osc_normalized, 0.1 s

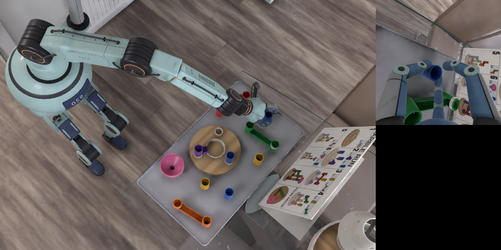R 713 389 833, 47 55 -69, 88 -30 36, 29, tips 0 -24 146, 16 10 145, -21 13 147. Camera 863 -337 2277, -24 31 -92, 79 61 1

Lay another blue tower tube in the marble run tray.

[0.000, 0.002, -0.008, 0.000, 0.000, 0.000, 0.61, 0.000, -0.013, 0.003, 0.000, 0.000, 0.000, -0.013, 0.016, 0.006]
